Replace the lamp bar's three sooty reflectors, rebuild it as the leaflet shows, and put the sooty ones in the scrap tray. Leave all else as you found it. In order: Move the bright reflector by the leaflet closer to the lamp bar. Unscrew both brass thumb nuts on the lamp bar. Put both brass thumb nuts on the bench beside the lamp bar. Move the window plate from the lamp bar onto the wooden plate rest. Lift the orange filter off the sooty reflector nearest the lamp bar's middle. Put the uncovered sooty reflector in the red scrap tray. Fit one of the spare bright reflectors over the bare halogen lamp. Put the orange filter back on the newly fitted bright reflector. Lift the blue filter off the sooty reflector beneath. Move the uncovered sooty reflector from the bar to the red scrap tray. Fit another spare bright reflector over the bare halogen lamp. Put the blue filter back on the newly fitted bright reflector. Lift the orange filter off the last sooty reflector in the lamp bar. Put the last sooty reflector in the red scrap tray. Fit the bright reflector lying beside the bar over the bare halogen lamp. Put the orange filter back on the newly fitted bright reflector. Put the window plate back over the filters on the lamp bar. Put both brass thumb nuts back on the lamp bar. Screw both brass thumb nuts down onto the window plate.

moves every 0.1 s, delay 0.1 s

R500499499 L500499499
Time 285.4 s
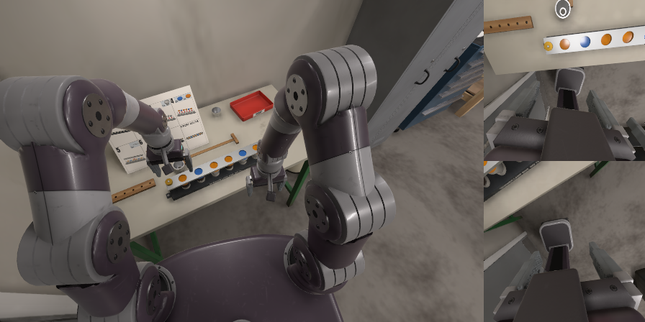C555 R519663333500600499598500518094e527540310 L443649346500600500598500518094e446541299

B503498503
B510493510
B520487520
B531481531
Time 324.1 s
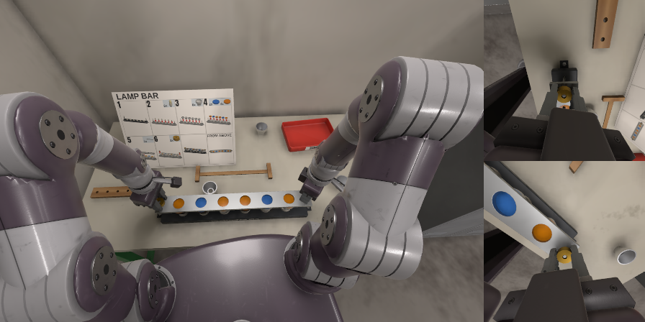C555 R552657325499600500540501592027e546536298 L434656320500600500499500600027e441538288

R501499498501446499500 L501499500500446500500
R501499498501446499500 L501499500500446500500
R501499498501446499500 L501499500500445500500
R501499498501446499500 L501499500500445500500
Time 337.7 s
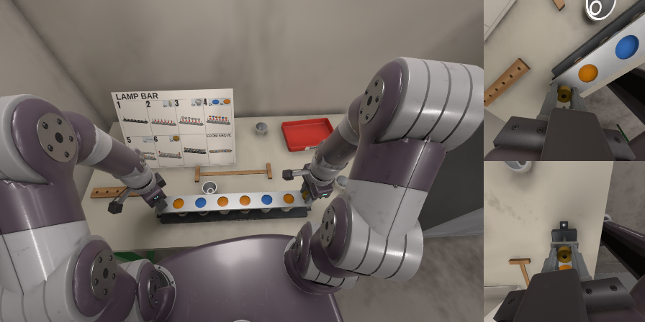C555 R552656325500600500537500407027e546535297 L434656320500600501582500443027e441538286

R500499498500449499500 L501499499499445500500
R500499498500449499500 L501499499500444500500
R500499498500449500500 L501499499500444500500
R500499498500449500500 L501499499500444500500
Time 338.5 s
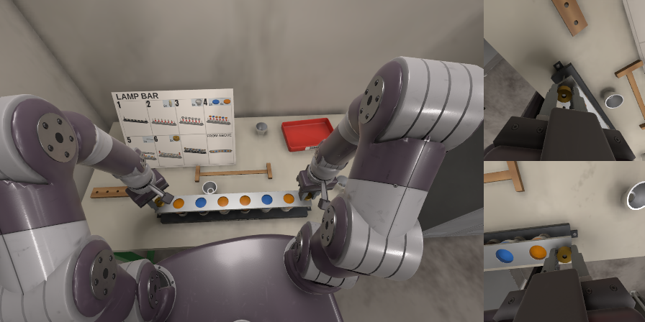C555 R552656325500600500596500530027e546535297 L434656320500600501553500585027e441538286

R500499498500449499500 L501499499500444500500
R501499498501449499500 L501499499500445500500
R501499498500452500500 L501499499500448500500
R501496498500470500500 L501496499500467500500
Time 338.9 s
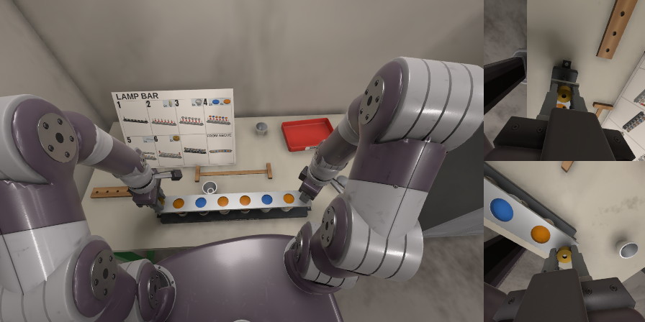C555 R552656325500600500551500586027e546535296 L434656320500600500476500597027e442538286

R501494498500489500500 L501494499500488500500
L501495499
hold
hold
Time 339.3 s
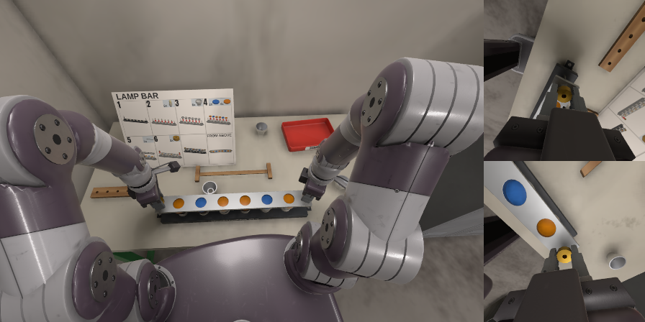C555 R552655325500600500542500591027e546534295 L434654320500600500466500594027e442538285

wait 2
R500487498 L501486499
R501478499499500500500 L499476500500502500500
R506481502500497500500 L492481499501514499500
R511492507500494500500 L483495498500529499500
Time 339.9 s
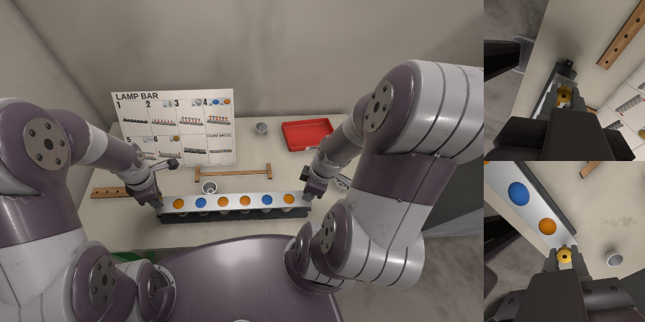C555 R553649325500600500541500591027e544532290 L434648321499600500469499595027e442535280

R519504516500488499500 L475507499500542500500
R527514523500483499500 L471513499500550501500
R532524525500479499500 L470517498500553501500
R532530524501478499500 L471519498500554501500
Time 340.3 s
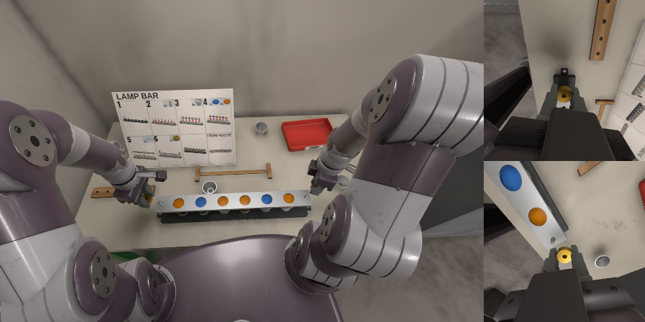C555 R562653332499600499522501597027e551536301 L423652320501600500531499595027e436538284

R526537519501477499500 L475523497500554501500
R519542514501477499500 L478526497500554501500
R512544509501478499500 L483530497501555501500
R507542505501480499500 L487532498501555501500
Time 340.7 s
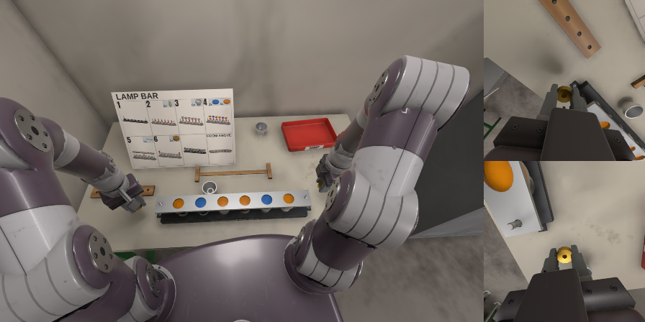C555 R571669339499600499489501599027e561549317 L413662319501600500589500545027e427545292

R503532501501487499500 L491533498501554501500
R500520499502494499500 L495533498500551500500
R499509499 L498528498500537500500
L499521498501521501500
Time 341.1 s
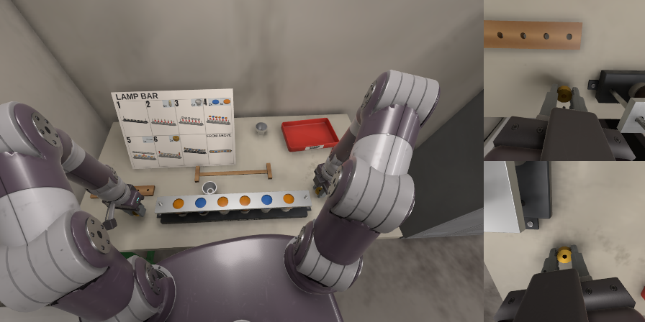C555 R572681340500600500473500596027e564556322 L410676319501600500596499472027e421555300

L501511498501509501500
hold
L501500500
hold
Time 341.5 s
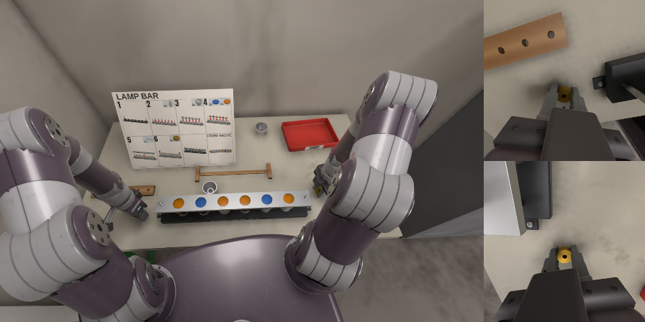C555 R572681340500600500473500596027e564556322 L410680319500600501592501460027e420557301

hold
R500501499
R500501499500500500519 L500500500500500500519
R500500499
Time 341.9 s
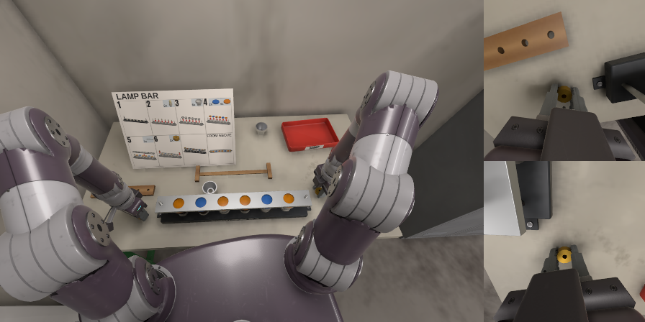C555 R572681340500600500473500596027e564556322 L410680319500600500592500460027e420557301

hold
hold
R499497499500501500500 L500497499
R499486498 L500485499500504500500
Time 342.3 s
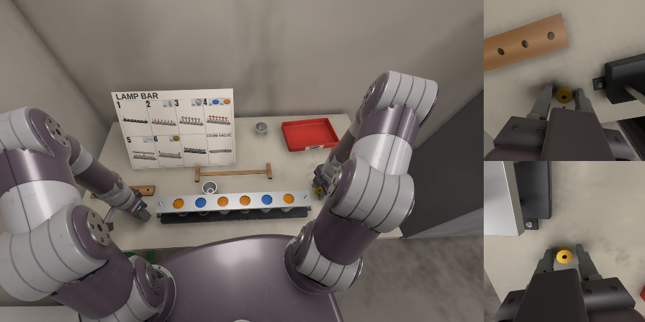C555 R572681340500600500473500596046e564556322 L410680319500600500592500460046e420556301

R499473498500502500508 L501472499500510500508
R495461496500504500500 L506460499500521500500
R489455492500506500505 L513455499500530499506
R480455488500507501500 L524457500500535499500
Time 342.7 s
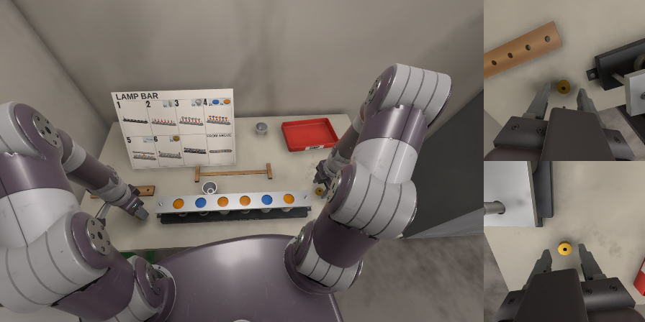C555 R571669339500600500477500597059e558545312 L411668319499600501581501442060e427545292

R471461483499507501506 L534464501499536500506
R464471479499507501500 L542475502499537500500
R460480477499507501505 L547484502500536499505
R458488476499507501500 L547491501500533499500
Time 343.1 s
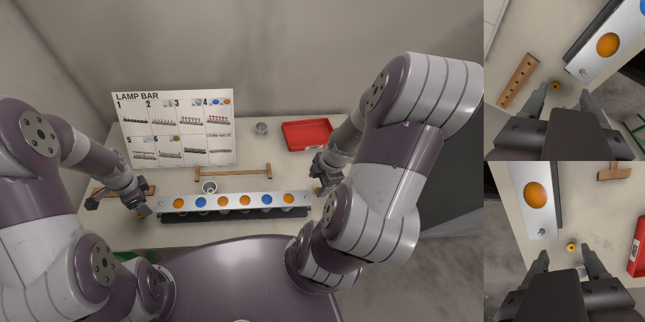C555 R561655334501600501486499599065e549537301 L424655320499600500547501412066e437539286

R461495478500506501500 L542496501500529499500
R473507484500504501500 L529505500499521498500
R486517491499503502500 L515513500500511498500
R494523497 L505520501500504499500
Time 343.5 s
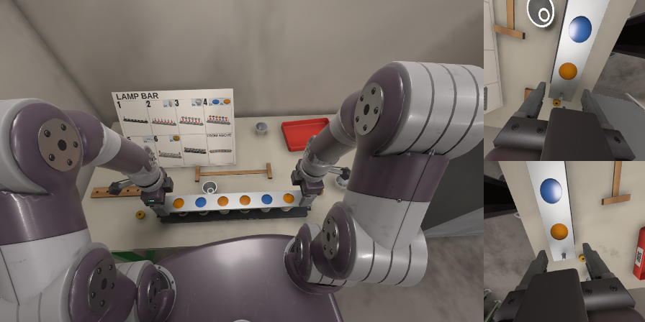C555 R545654325501600501494499600070e542535296 L441654321499600500507500400071e445538287

R498524500500501501503 L501522500
R500515499500500500500 L500514499
hold
L500499498
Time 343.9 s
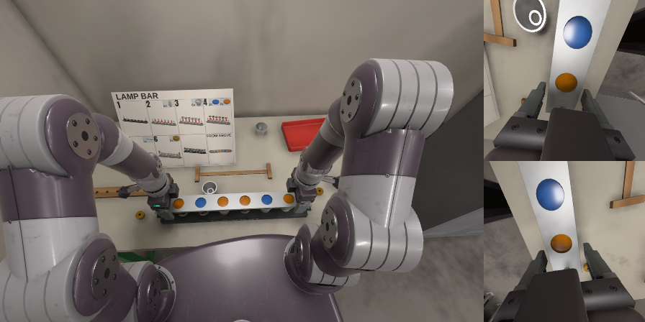C555 R545662324500600499496501600073e543538302 L441662320500600500505500400071e444542291

R499499499
hold
L500500500
hold
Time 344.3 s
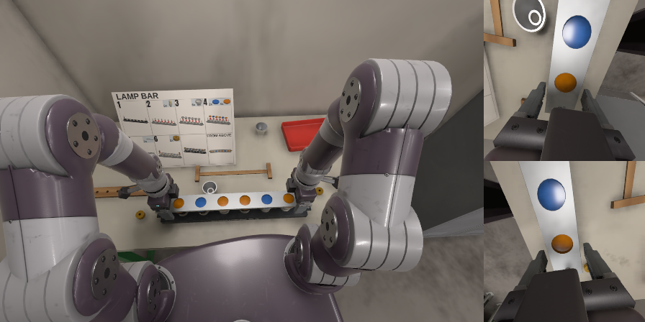C555 R544662324500600500496500600073e543538302 L441661320500600500505500400071e444542291

hold
L500499500
R500499499500500500460 L500499501500500500460
R500499499500500500460 L500499501500500500460
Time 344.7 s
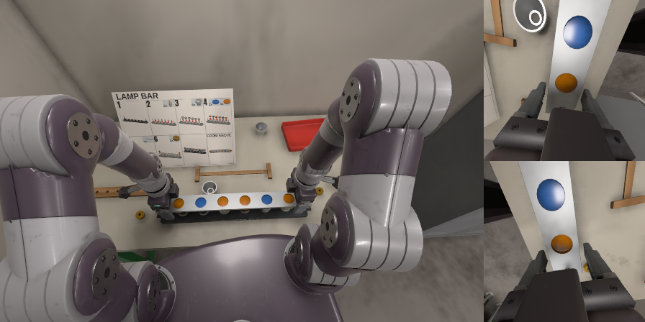C555 R544662324500600500495500600073e543538302 L441662321500600500505500400071e444542291

R500500499500500500460 L500500501500500500460
R500500499500500500490 L500500500500500500490
R500500499500500500490 L500500500500500500490
R500500499500500500490 L500500500500500500490
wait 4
R500490500 L500489499
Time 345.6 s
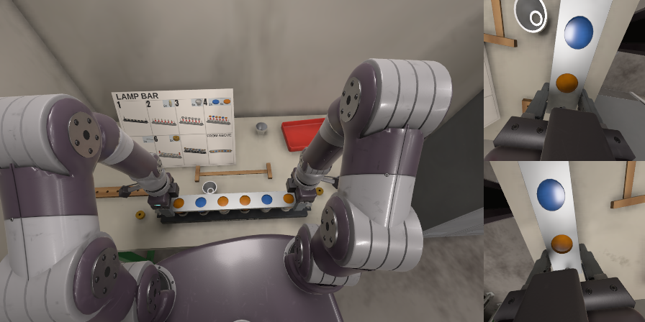C555 R544662324500600500496500600056e543538302 L442662321500600500505500400056e444542292

R500480500 L500480500
R500476499 L500477500
R500480502 L500480503
R499487511 L500487512
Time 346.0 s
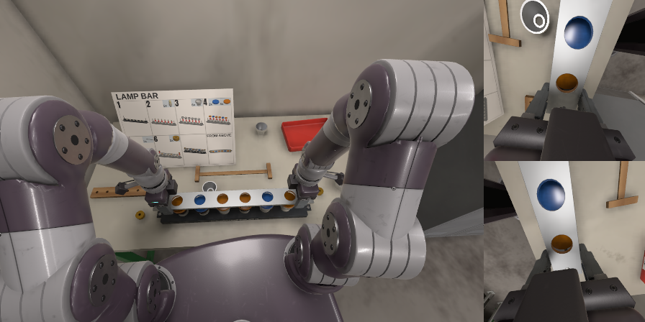C555 R544655325500600500496500600056e542534294 L441655321500600500504500400056e445538286

R499494522 L499494522500500500500
R498500534 L499500534
R498504542 L498504542
R498507545 L498507545
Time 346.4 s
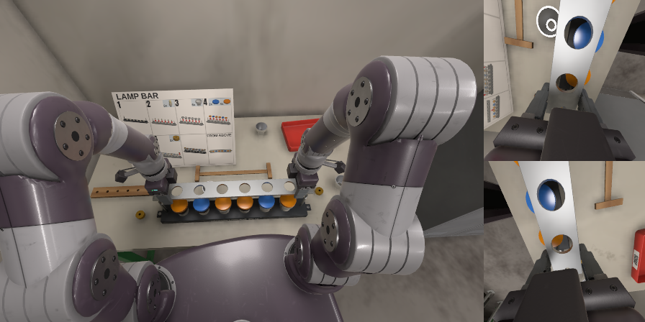C555 R544653335500600499496501600056e542536303 L441653332500600499504499400056e445541294

R498509545 L499510545
R497513543 L499513543
R497517540 L499517540
R498523533 L499524533
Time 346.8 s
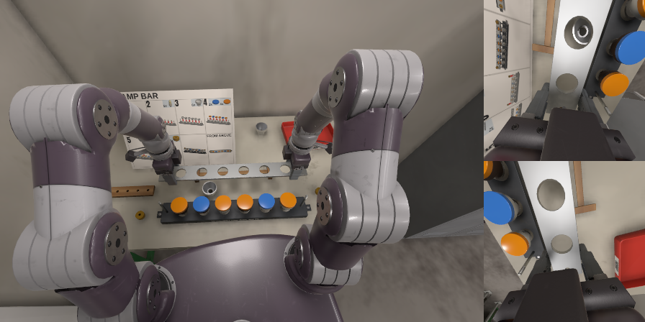C555 R544657352500600499496501600056e542542313 L440657348500600499504499400056e444547304

R498529524 L500530524
R498530512 L500531512
R499527504 L500528503
R499523499 L501524498
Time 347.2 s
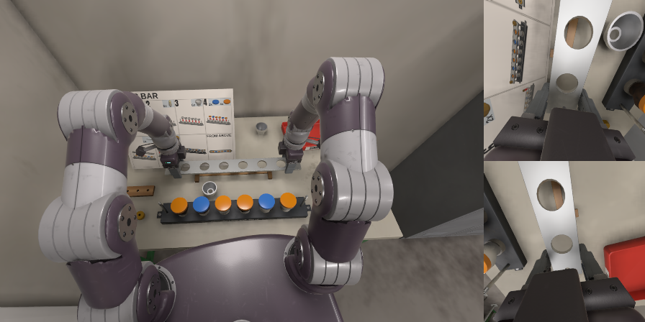C555 R543671362501600499496501600056e542554327 L440670359500600499504499400056e443561315

R499520498 L501520498
R499516499 L501515499
R499510499 L501510499
R499504498 L501505498
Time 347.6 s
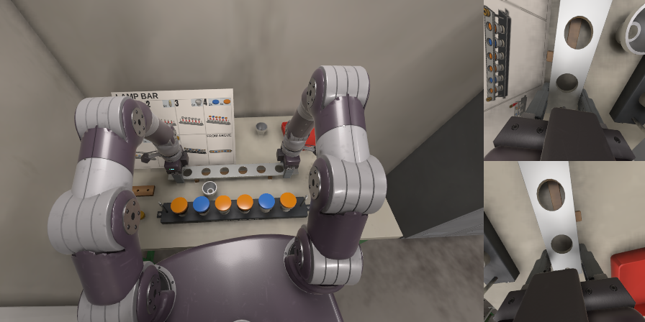C555 R543679363500600499496501600056e542559331 L440678359500600500505500400056e443565319

R499500498
hold
hold
hold
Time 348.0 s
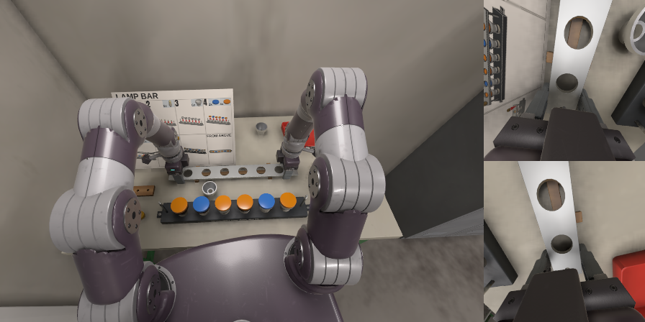C555 R543680363500600500496500600056e542560332 L440679360499600500504500400056e443566319

R499500499500500500516 L501502498500500499510
hold
hold
hold
R500492498 L500492498
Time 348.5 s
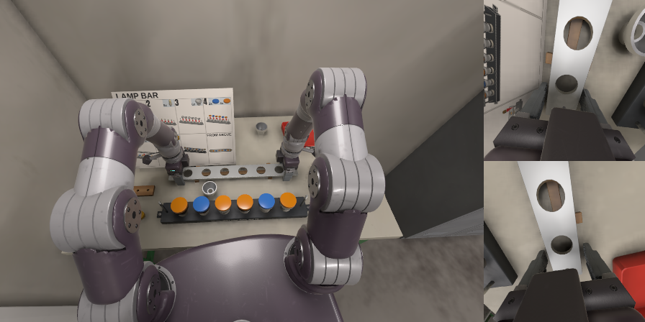C555 R543680363500600500496500600072e542560332 L440680359500600500504500400066e443566319

R500479498 L500481498
R499468492 L506475495
R497462483 L518477488
R495462472 L531479481
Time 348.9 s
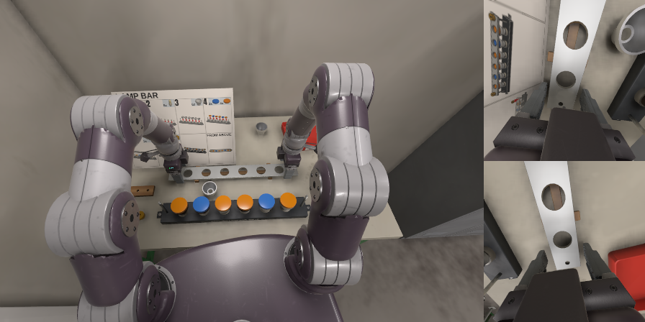C555 R543673362500600500496500600072e542554327 L441674359500600500504500400066e444561316

R493468463 L540480475
R491476456500500501497 L545480472500500500500
R490482453 L547481471
R490486451 L548482471
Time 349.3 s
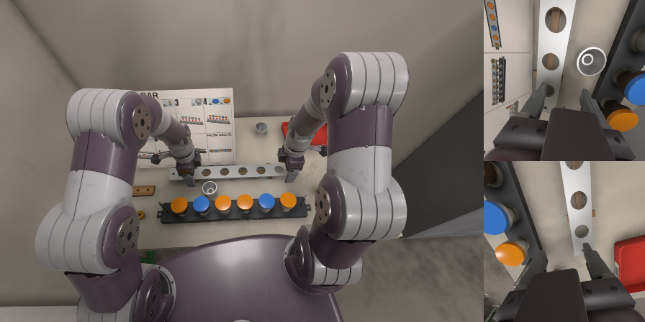C555 R539658346500600501496499600069e540540308 L459664348500600501504501400066e456550306

R490487451 L548482471
R491489456 L548482471
R492491465 L548482471
R495495477 L548484471499500500503
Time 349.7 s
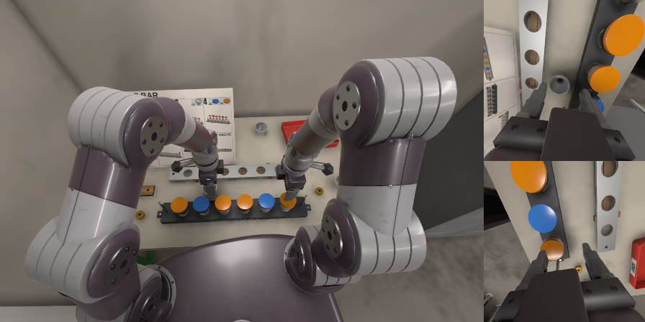C555 R536653328500600501496499600069e538534293 L479657337499600501505501400066e465544296

R498498489 L549485471
L544489474499500499500
L535497479
L522501486499500499503
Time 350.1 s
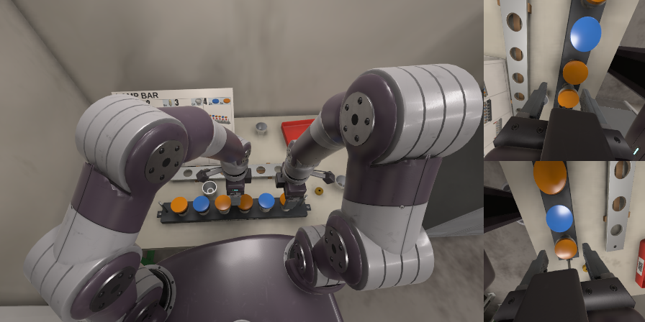C555 R535653324500600501496499600069e538533292 L496652327499600501505501400066e471542289

L510501493499500499503
hold
hold
R499499499
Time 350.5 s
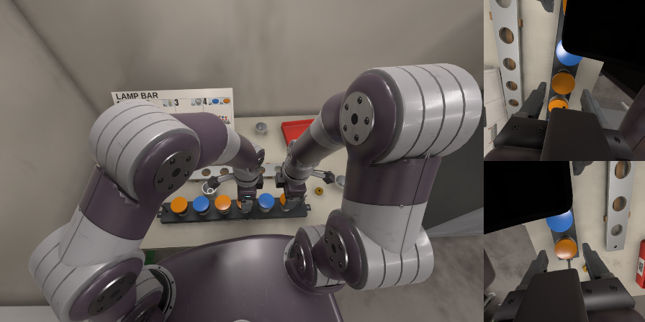C555 R535653324500600500496500600069e538533292 L502652323500600500505500400069e474543288

hold
hold
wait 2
R498499500
hold
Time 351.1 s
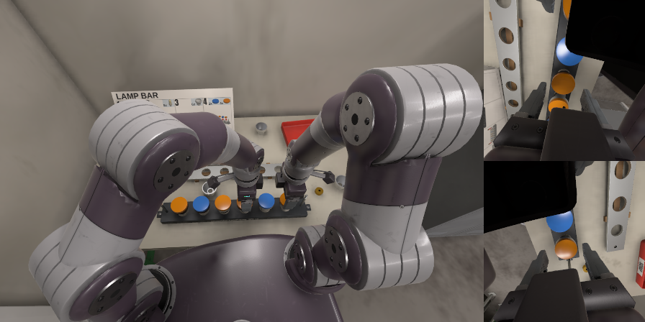C555 R535653324500600500496500600069e538533291 L502652323500600500505500400069e474543288

hold
hold
L499512500
L499523501
L499523501
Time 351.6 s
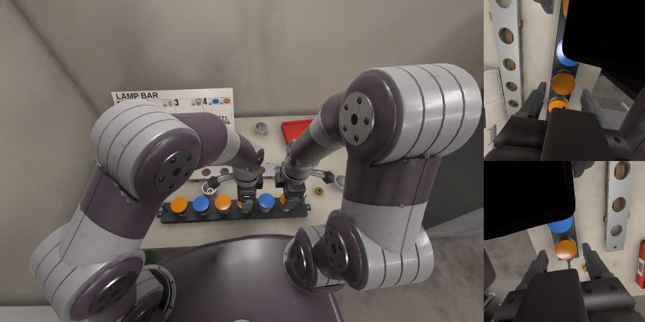C555 R534653324500600500496500600069e538533292 L502656324500600500505500400069e476546291

L499516500
L499509499
L499502499
hold
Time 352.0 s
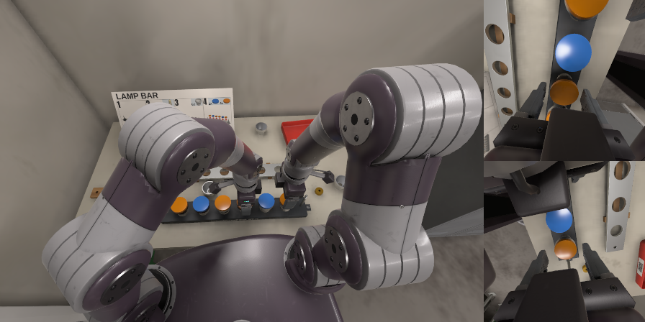C555 R534653324500600500496500600069e538533291 L502662324500600500505500400069e477548293

hold
hold
L500499499500500500460
L500499499500500500460
L499500499500500500460
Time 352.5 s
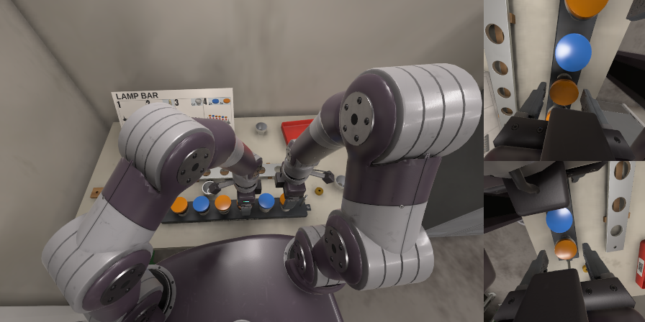C555 R534653324500600500496500600069e538533291 L502662324500600500505500400053e477548293

L499500499500500500490
L499492500500500500490
L500480500500500500490
L496474499
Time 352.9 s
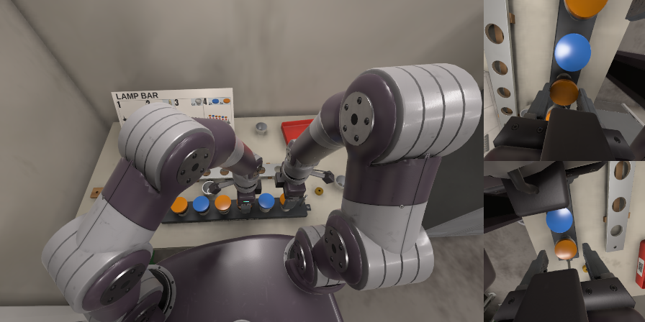C555 R534653324500600500496500600069e538533291 L502659324500600500505500400052e476546291

L489478498
R492499498 L477485498500500500500
R480500498 L461490498
R466501498 L450493497
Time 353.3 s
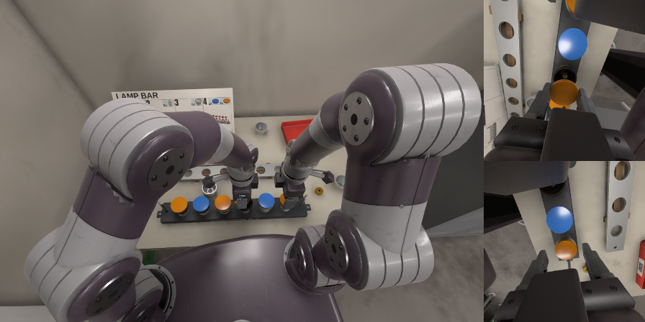C555 R532653324500600500496500600069e536533292 L495651324500600500504500400052e468540287

R456501497 L445495496
R451501496 L449497496
R450501496 L459498497e483494496
R455501497 L473499497e490496498
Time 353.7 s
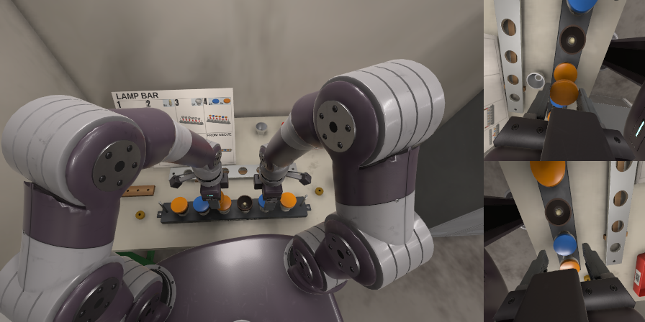C555 R515653323501600501496499600069e529535294 L475650322501600500505500400052e458537284

R465501497 L488499499e496498500
R478500498 Le500500500
R490499499
R497499499
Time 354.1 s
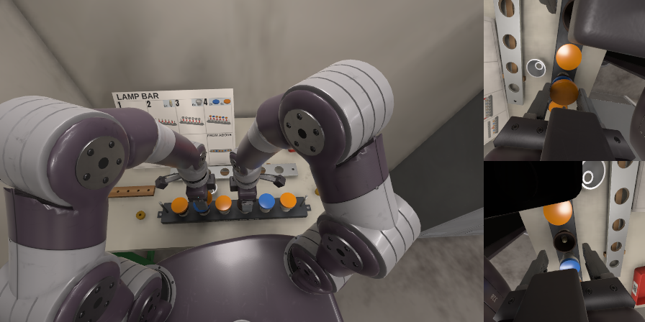C555 R503654322501600501496499600069e524536295 L470650322500600500505500400052e457537283

hold
hold
hold
hold
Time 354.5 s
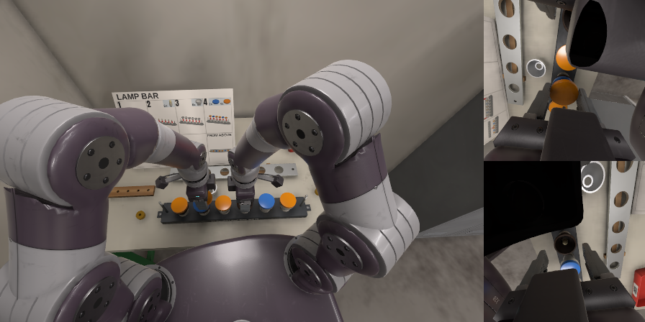C555 R502654322500600500496500600069e523536295 L470650322500600500505500400052e457537284

hold
R501500499
hold
R501500500
hold
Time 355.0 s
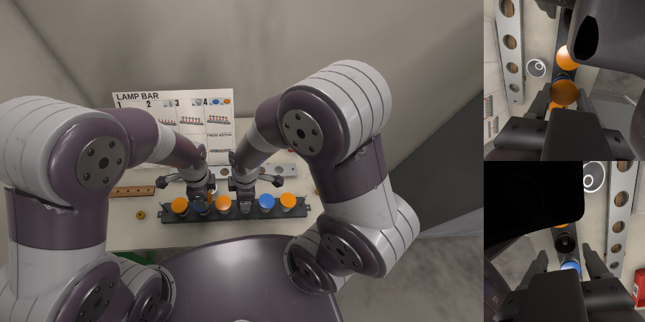C555 R502654322500600500496500600069e523536295 L470650322500600500505500400052e457537284

hold
R501509500
R502518501
R502524501
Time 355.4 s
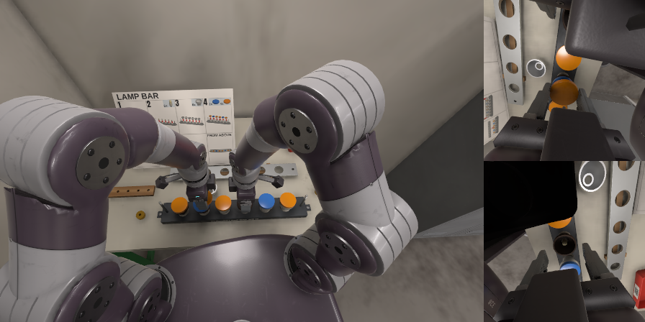C555 R503658323500600500496500600069e521538298 L470650322500600500505500400052e457537284

R501524500
R501519499
R500511499
R500505499
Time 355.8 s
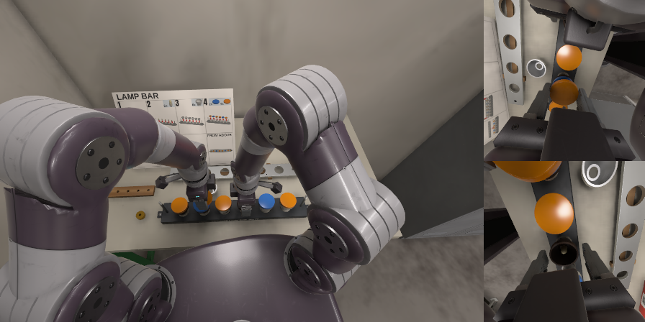C555 R503666323500600500496500600069e518543303 L470650322500600500505500400052e457537283

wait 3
R500499499
hold
hold
R500499499500500500460
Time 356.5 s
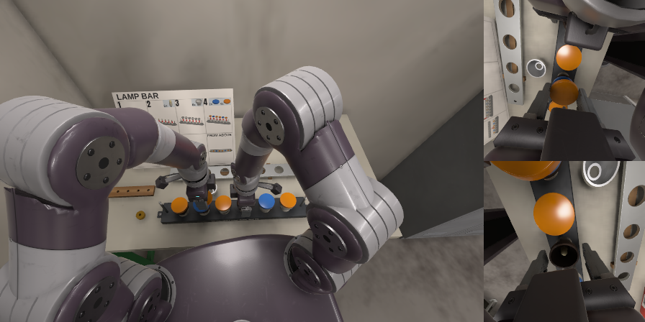C555 R503667323500600500496500600069e517544304 L470650322500600500505500400052e457537283

R500499499500500500460
R500500499500500500460
R500500499500500500490
R500492499500500500490
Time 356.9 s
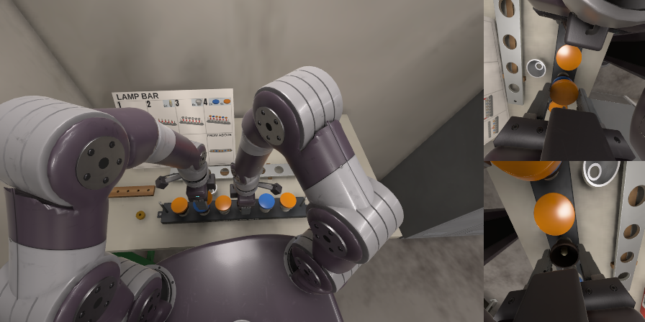C555 R503667323500600500496500600051e517544304 L470650322500600500505500400052e457537283

R500478499500500500490
R501469500
R502468500
R506476508
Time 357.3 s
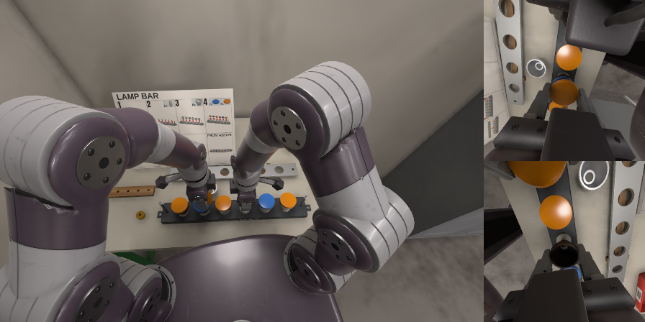C555 R503656323500600501496499600051e523537297 L470650322500600500505500400052e457537284

R515487521500499500500
R523496534
R530501542501499499500 L500500500
R534504547502499498500
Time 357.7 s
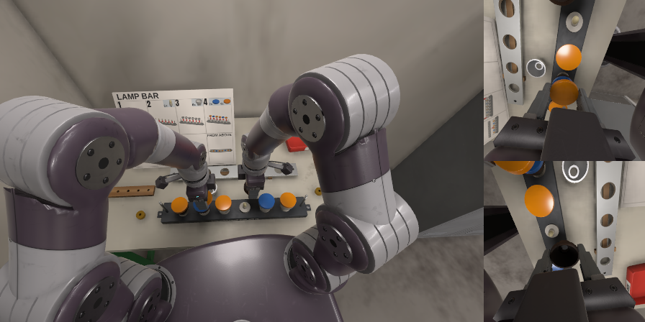C555 R512654335499600500494500600051e528537301 L470650322500600500505500400052e457537283

R535505548502498498500
R535505547
R535505547502499499500
R534505548503499499500
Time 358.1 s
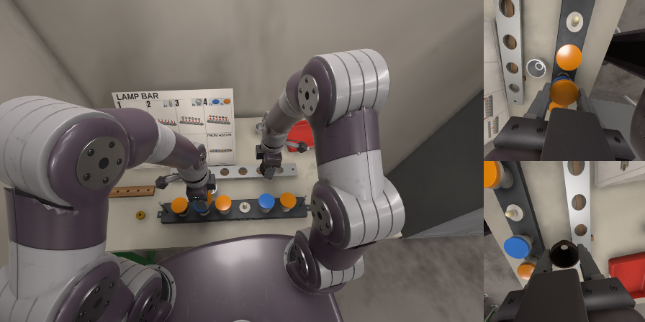C555 R524656352499600500493500600051e532541311 L470650322500600500505500400052e457537283

R534505548
R534505547502498499500
R534505547502498499500
R535506547
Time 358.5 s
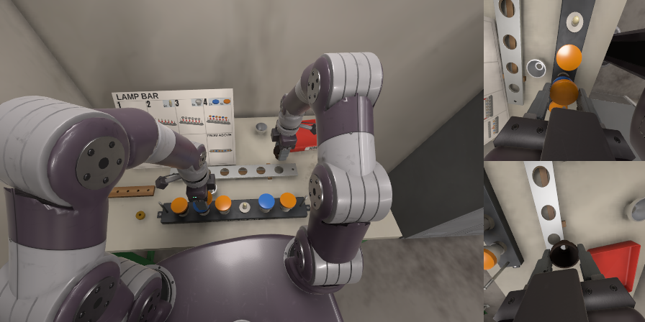C555 R540659375500600502490498599051e540550326 L470650322500600500505500400052e457537283

R534506547502499499500
R534506547502499499500
R534507546502499499500
R531508542500499499500
